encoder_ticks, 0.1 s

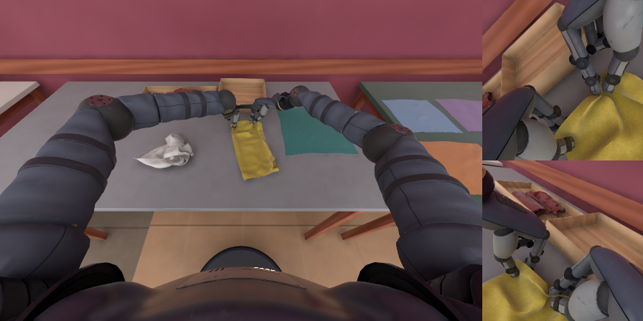R joints 74 24 -84 52 118 -39 -20, 702 -57 38, -11 44 -89, 82 55 17, 0, tips 15 36 125, 24 48 125, 7 50 125, -10 43 56, -22 42 51. L joints 86 14 -105 69 57 -53 67, 685 27 16, 1 0 -100, -100 9 -1, 0, tips 14 -35 125, 24 -50 126, 6 -50 126, -10 -40 64, -21 -39 58. Torso joints 621. Base. Head 0 54. Camera 122 0 522, 58 0 -81, 0 -100 0
2893,2318,1092,2644,3390,1599,1823,0,15,36,125,24,48,125,7,50,125,-10,43,56,-22,42,51,3030,2204,851,2829,2697,1443,2806,0,14,-35,125,24,-50,126,6,-50,126,-10,-40,64,-21,-39,58,621,0,0,2048,2048,2667

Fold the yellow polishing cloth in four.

2893,2316,1093,2638,3392,1596,1820,0,16,50,121,22,42,123,6,45,123,-11,43,56,-22,42,51,3027,2203,849,2825,2695,1446,2806,0,16,-49,120,22,-43,123,6,-44,122,-10,-40,61,-21,-39,56,621,0,0,2048,2047,2667
